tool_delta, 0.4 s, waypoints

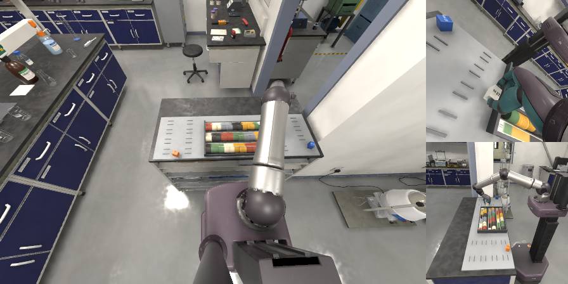R 374 734 551, -1 100 0, 2 0 -100, 17, tips 19 24 125, 14 68 126, 6 45 63, -10 43 56, -22 42 51. Base. Camera 798, 0 86 51, 100 0 0

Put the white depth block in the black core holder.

R501501514500500500485t499528491i505472490m500500500r500499500l500500500
